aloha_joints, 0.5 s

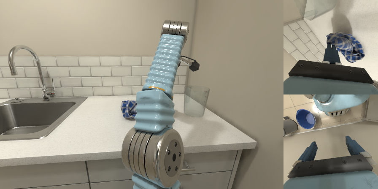R joints -18 -2 22 84 -15 110 37, 313 -138 941, 0 0 -100, 0 100 0, 94. L joints 39 -14 -4 44 -34 93 68, 139 623 1101, 13 65 -74, -68 -48 -55, 2. Torso joints 253. Camera -20 94 1203, 9 95 -29, 100 -9 0
[0.681, -0.252, -0.065, 0.774, -0.595, 1.631, 1.187, 0.03, -0.319, -0.030, 0.388, 1.468, -0.269, 1.923, 0.641, 1.00, 0.253]

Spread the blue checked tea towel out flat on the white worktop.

[0.725, -0.273, 0.021, 0.761, -0.618, 1.662, 1.397, 0.01, -0.319, -0.031, 0.388, 1.469, -0.269, 1.922, 0.640, 1.00, 0.253]
